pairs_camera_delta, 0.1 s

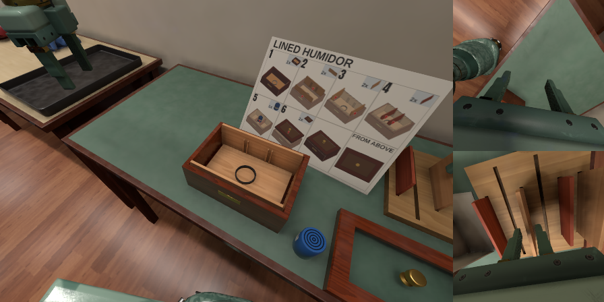R 556 48 440, 0 64 77, 87 38 -32, 26. L -317 -163 394, 0 64 77, 0 -77 64, 66. Base. Camera 471, 0 -64 -77

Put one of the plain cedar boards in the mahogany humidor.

R: position x=+0 y=+0 z=+1 grip=-26 | L: position x=+0 y=+0 z=+0 rotation rx=+0.0 ry=+0.0 rz=+0.0 | base forward=+0 left=+0 turn_left=+0.0
